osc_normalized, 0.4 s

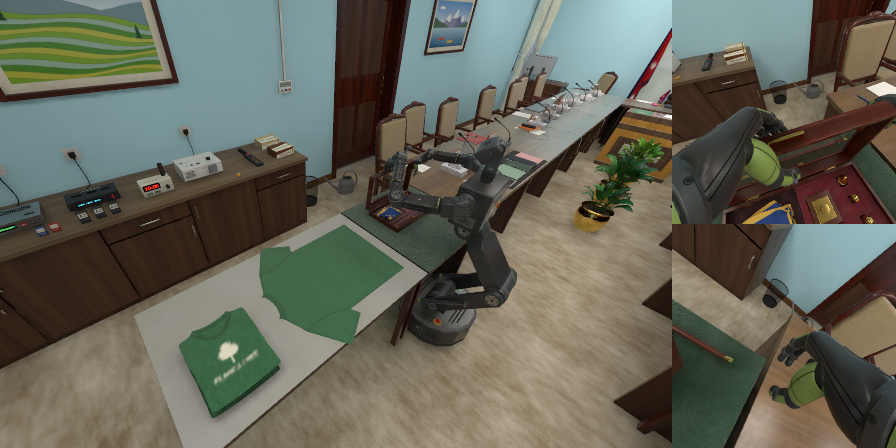R 636 -416 108, 0 0 -100, 100 -9 0, 40, tips 15 20 125, 24 74 126, 7 74 125, -10 40 66, -21 39 60. L 593 -56 281, -4 -51 -86, -100 8 -1, 58, tips 15 -10 124, 21 -84 125, 4 -84 125, -12 -84 122, -28 -87 109. Base. Camera -265 1481 1147, 52 -59 -62, -73 -68 4

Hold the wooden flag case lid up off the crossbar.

[0.000, 0.000, 0.000, 0.000, 0.000, 0.000, 0.17, 0.000, 0.000, 0.000, 0.000, 0.000, 0.000, 0.000, 0.000, 0.000, 0.000, 0.000, 0.000, 0.000, 0.000, 0.000, -0.270, 0.019, -0.034, -0.028, -0.178, 0.008, -0.21, 0.000, 0.000, 0.000, 0.000, 0.000, 0.000, 0.000, 0.000, 0.000, 0.000, 0.000, 0.000, -0.004, 0.001, -0.008, 0.000, 0.000, 0.000]
